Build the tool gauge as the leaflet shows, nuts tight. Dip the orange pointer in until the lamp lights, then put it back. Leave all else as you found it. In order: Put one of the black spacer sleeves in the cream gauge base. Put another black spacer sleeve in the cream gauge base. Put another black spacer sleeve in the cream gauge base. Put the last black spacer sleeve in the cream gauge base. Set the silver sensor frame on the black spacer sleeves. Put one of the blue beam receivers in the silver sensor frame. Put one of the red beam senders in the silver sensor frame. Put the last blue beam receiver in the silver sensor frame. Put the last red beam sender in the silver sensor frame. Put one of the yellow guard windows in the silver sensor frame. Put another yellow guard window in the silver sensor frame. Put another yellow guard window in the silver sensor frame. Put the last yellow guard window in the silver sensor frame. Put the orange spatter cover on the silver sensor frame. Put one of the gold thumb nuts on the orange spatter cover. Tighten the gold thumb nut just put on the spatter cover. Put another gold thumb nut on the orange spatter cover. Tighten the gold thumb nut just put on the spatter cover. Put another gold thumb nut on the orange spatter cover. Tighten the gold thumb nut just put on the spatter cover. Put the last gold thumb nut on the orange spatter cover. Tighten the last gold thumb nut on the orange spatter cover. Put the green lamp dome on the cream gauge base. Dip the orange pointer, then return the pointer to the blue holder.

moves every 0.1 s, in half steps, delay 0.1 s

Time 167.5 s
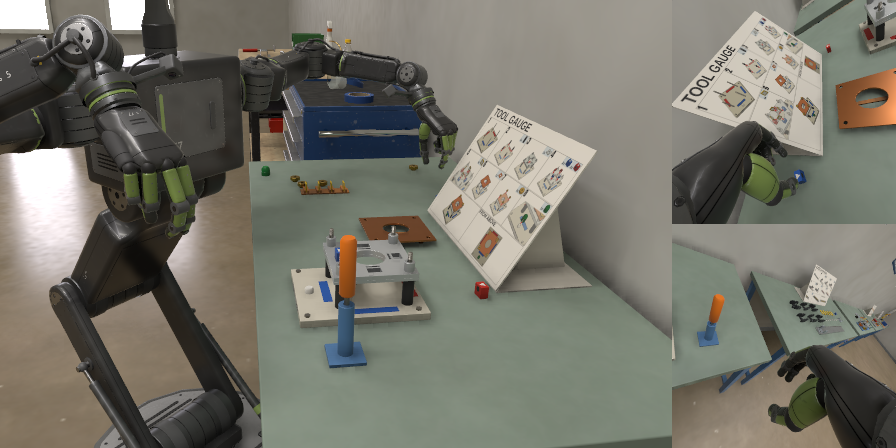C522 R446563420500600499575500434041t515519624i524575625m506575626r490540566l479539560e357545424 L560597607499600500431500572019t514477624i515429626m506456574r490460566l479461559e480542660

L534502577502462498500
L534504577500460498500
L535506579500460500500
L536504577502462500500
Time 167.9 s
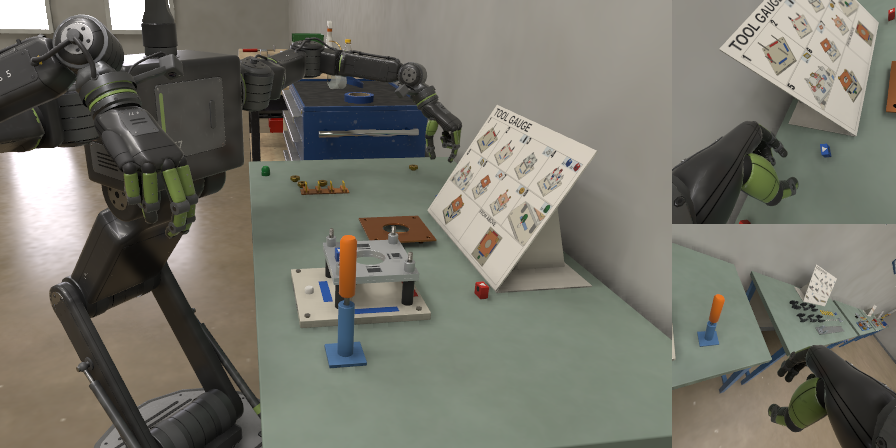C522 R446563420500600499575500434041t515519624i524575625m506575626r490540566l479539560e357545424 L568598624500600500413500548019t514477624i515429626m506456574r490460566l479461559e478542661

L536504575502462500500
L536504575500462500500
L534504577502462500500
L534506575502462500500
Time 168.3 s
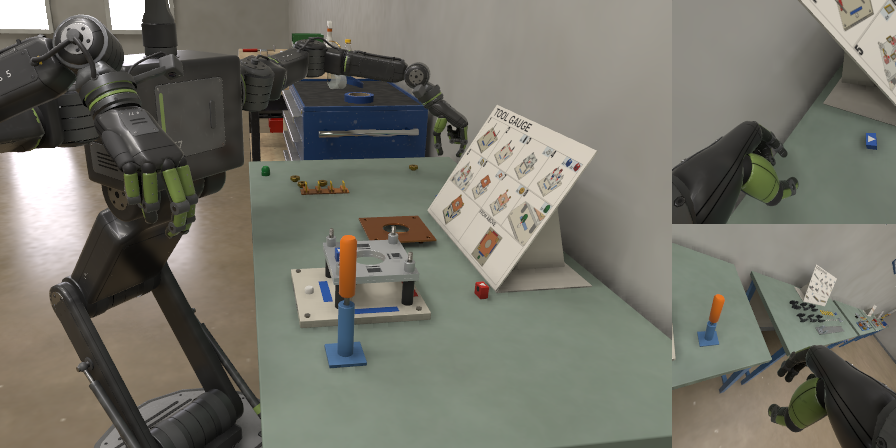C522 R446563420500600499575500434041t515519624i524575625m506575626r490540566l479539560e357545424 L577600641499600500402499521019t514477624i515429626m506456574r490460566l479461559e480541660

L534506575502462500500
L534506577502462500500
L534508573502462500500
L530512562502466498500
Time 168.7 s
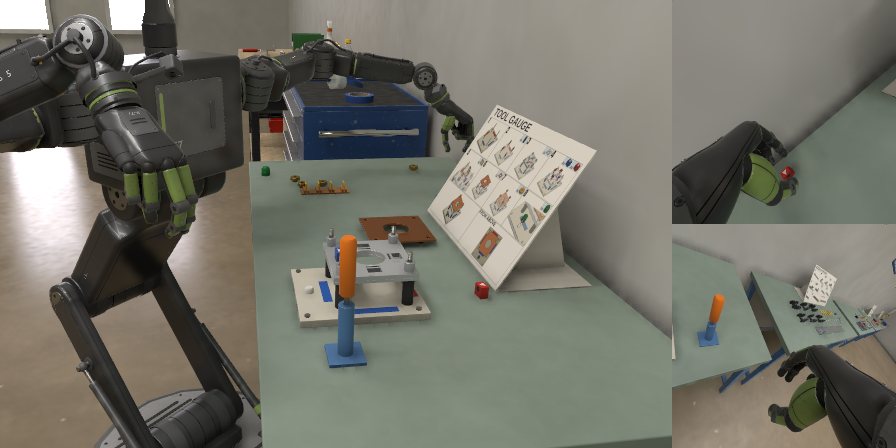C522 R446563420500600499575500434041t515519624i524575625m506575626r490540566l479539560e357545424 L584601656499600500400499496019t514477624i515429626m506456574r490460566l479461559e485542658

L523516551502472498500
L514522532502482500500
L507524515502492500500
L503514504
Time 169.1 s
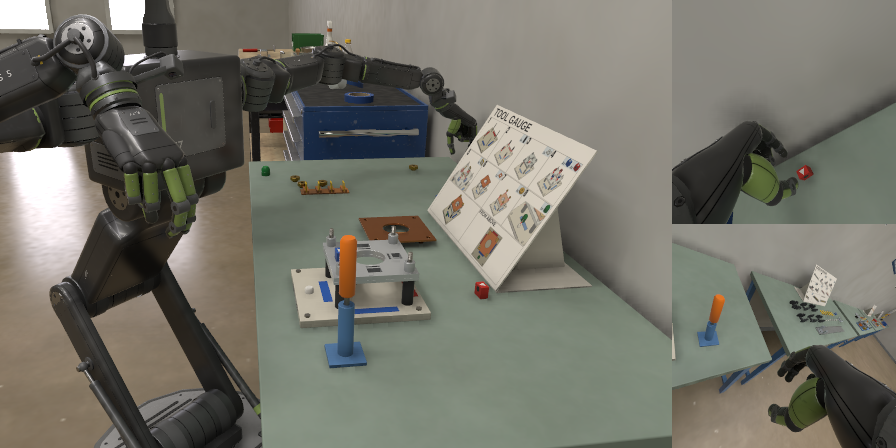C522 R446563420500600499575500434041t515519624i524575625m506575626r490540566l479539560e357545424 L589606668499600500403499475019t514477624i515429626m506456574r490460566l479461559e491545654

L500502500500498500500
hold
hold
hold
L497498496
